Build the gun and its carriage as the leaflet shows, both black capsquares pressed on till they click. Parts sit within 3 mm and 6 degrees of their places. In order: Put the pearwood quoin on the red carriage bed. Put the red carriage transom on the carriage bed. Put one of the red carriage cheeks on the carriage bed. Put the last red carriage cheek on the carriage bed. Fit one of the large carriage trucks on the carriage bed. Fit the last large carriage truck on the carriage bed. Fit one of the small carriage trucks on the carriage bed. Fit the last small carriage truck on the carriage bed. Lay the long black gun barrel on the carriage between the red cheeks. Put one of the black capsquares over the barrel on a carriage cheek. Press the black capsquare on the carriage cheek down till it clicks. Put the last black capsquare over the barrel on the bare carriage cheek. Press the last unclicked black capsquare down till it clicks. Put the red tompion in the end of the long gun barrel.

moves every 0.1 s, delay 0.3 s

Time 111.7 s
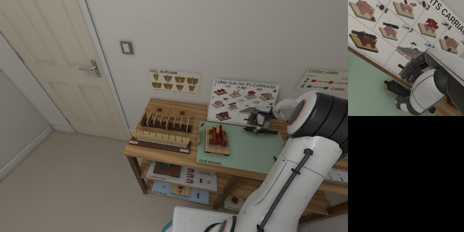C545 R628669398500600500520500598050t521529676i533601678m509601678r486557594l470556584e573550293

R496521505t500498500i500502500r500500501l500500501
R498519503
R499512500
R499505499
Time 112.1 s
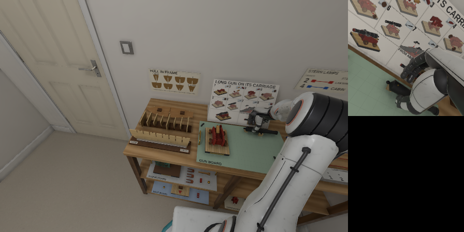C545 R627674399500600499519501598047t521532676i534601678m509601678r486557594l470556585e573552295

hold
R500499499
hold
Rt500505500i500496500m500495500
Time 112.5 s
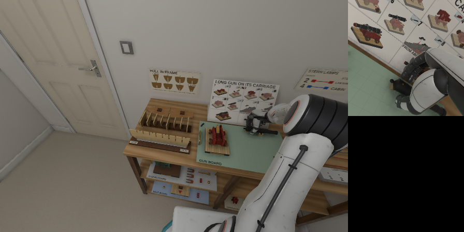C545 R626679400500600499519501598048t521532676i534601678m509601678r486557594l470556585e575554298

hold
Rt500504500i500496500m500495500
Rt500503500i500496500m500495500
Rt500503500i500496500m500495500
Rt500504500i500496500m500495500
